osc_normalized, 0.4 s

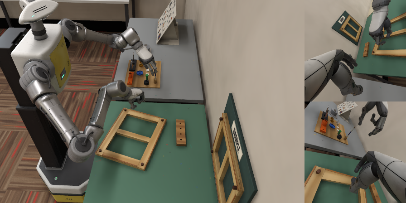R 536 -89 118, 16 -4 -99, 62 78 7, 8, tips 17 33 122, 18 69 123, 7 47 79, -11 43 71. L 596 113 219, 30 7 -95, -62 78 -14, 63, tips 12 -11 134, 26 -91 136, 7 -90 135, -11 -43 71. Base. Camera 656 -1121 1137, -3 72 -69, 100 4 1

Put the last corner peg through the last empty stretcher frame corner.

[0.310, -0.188, 0.185, -0.036, -0.185, -0.025, 0.84, 0.000, 0.000, 0.000, 0.000, 0.000, 0.000, 0.000, 0.000, 0.000, 0.000, 0.000, 0.000, 0.000, 0.000, 0.000, 0.000, 0.000, 0.000, -0.23, 0.000, 0.000, 0.000, 0.000, 0.000, 0.000, 0.000, 0.000, 0.000, 0.000, 0.000, 0.000, 0.000, 0.000, 0.000]
